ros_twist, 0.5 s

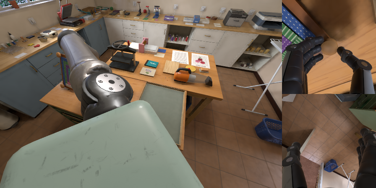R 390 -357 443, 0 0 -100, 0 100 0, 126, tips 0 -75 145, 23 74 147, 0 74 147, -23 74 147. L 52 815 46, 0 -3 -100, -7 100 -3, 35, tips 0 27 145, 23 -20 146, 0 -25 147, -23 -20 146. Base. Head 64 52. Camera 84 69 729, 27 55 -79, 90 -44 0

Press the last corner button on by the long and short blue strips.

right_twist: {linear: {x: 0.000, y: 0.000, z: 0.000}, angular: {x: 0.00, y: 0.00, z: 0.00}}
right_gripper: {position: 0.126}
right_thumb: {thumb_x: 0.000, thumb_y: 0.000, thumb_z: 0.000}
right_index: {index_x: 0.000, index_y: 0.000, index_z: 0.000}
right_middle: {middle_x: 0.000, middle_y: 0.000, middle_z: 0.000}
right_ring: {ring_x: 0.000, ring_y: 0.000, ring_z: 0.000}
left_twist: {linear: {x: 0.000, y: -0.002, z: 0.003}, angular: {x: 0.00, y: 0.00, z: 0.00}}
left_gripper: {position: 0.030}
left_thumb: {thumb_x: 0.000, thumb_y: 0.010, thumb_z: 0.002}
left_index: {index_x: 0.000, index_y: -0.004, index_z: 0.000}
left_middle: {middle_x: 0.000, middle_y: -0.010, middle_z: 0.001}
left_ring: {ring_x: 0.000, ring_y: -0.004, ring_z: 0.000}
cmd_vel: {linear: {x: 0.000, y: 0.000}, angular: {z: 0.000}}
head: {pan: 0.00, tilt: 0.00}
